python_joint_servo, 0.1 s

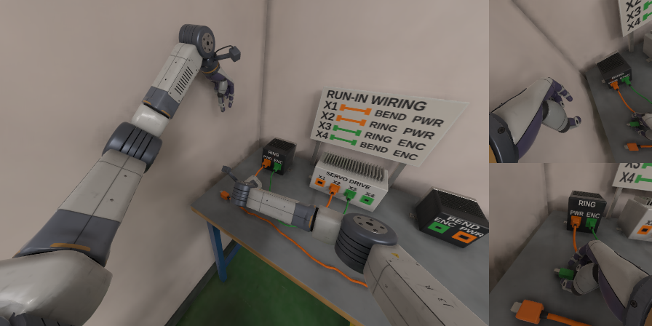R joints 69 -6 -90 69 17 -73 126, 646 170 25, 35 41 -84, 86 -50 12, 18, tips 15 23 124, 15 70 125, 7 43 74, -10 40 66, -21 39 59. L joints 93 26 -42 57 52 -95 9, 718 264 366, 0 0 -100, -99 14 0, 23, tips 15 -21 125, 15 -73 126, 6 -44 74, -10 -40 66, -21 -39 59. Torso joints 687. Base. Head 16 36. Camera 134 24 554, 78 22 -59, 28 -96 0
right.servo_j([1.205, -0.097, -1.572, 1.202, 0.294, -1.281, 2.195])
right.gripper.move(0.018)
right.move_thumb(0.015, 0.023, 0.124)
right.move_index(0.015, 0.070, 0.125)
right.move_middle(0.007, 0.043, 0.074)
right.move_ring(-0.010, 0.040, 0.066)
right.move_little(-0.021, 0.039, 0.059)
left.servo_j([1.617, 0.459, -0.729, 1.003, 0.916, -1.659, 0.164])
left.gripper.move(0.023)
left.move_thumb(0.015, -0.021, 0.125)
left.move_index(0.015, -0.073, 0.126)
left.move_middle(0.006, -0.044, 0.074)
left.move_ring(-0.010, -0.040, 0.066)
left.move_little(-0.021, -0.039, 0.059)
torso.move(0.687)
base.move(0.000, 0.000, 0.000)
head.move(0.281, 0.629)

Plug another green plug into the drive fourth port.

right.servo_j([1.195, -0.098, -1.576, 1.196, 0.284, -1.276, 2.200])
left.move_middle(0.006, -0.044, 0.073)
